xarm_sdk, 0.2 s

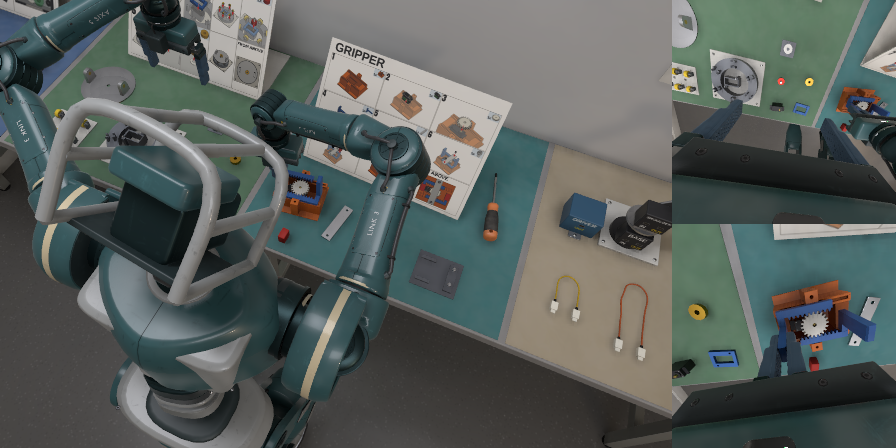R 416 68 89, 0 -3 -100, 14 -99 3, 9. L 444 302 282, -1 0 -100, 1 -100 0, 110. Base. Camera -153 -279 1040, 46 16 -87, 40 -92 4
right.set_servo_cartesian([416.4, 67.9, 88.9, 178.2, 0.2, 7.9])
right.set_gripper_position(70)
left.set_servo_cartesian([443.9, 301.5, 282.1, -180.0, 0.5, 0.6])
left.set_gripper_position(850)
base.move(0.0, 0.0, 0.0)

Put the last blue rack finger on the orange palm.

right.set_servo_cartesian([414.3, 67.4, 85.1, 178.5, 0.6, 7.9])
right.set_gripper_position(0)
left.set_servo_cartesian([444.4, 301.6, 281.6, -180.0, 0.5, 0.6])
